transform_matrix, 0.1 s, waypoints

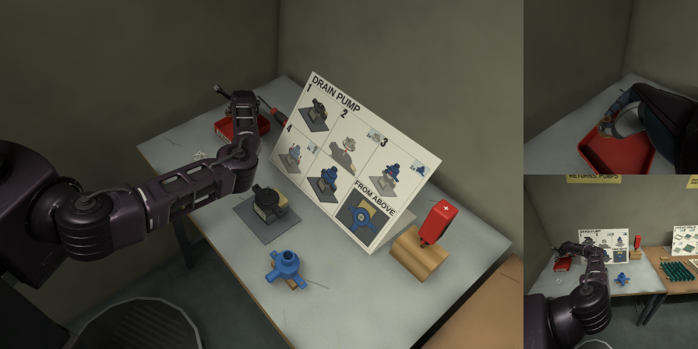R 688 -82 97, 5 58 -81, 100 -9 -1, 4, tips 13 26 105, 13 49 106, 6 37 57, -8 35 50, -18 34 46. Base. Camera -118 -577 891, 58 28 -77, 43 -90 0
matrix: 0.074 0.996 0.046 0.688 0.807 -0.087 0.584 -0.082 0.586 -0.006 -0.810 0.097; gripper: 0.004; thumb: 0.013 0.026 0.105; index: 0.013 0.049 0.106; middle: 0.006 0.037 0.057; ring: -0.008 0.035 0.050; little: -0.018 0.034 0.046
base: 0.000 0.000 0.000

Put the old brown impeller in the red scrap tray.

matrix: 0.082 0.995 0.053 0.687 0.810 -0.097 0.579 -0.087 0.581 -0.005 -0.814 0.039; gripper: 0.000; thumb: 0.013 0.033 0.103; index: 0.014 0.042 0.104; middle: 0.005 0.037 0.057; ring: -0.008 0.034 0.050
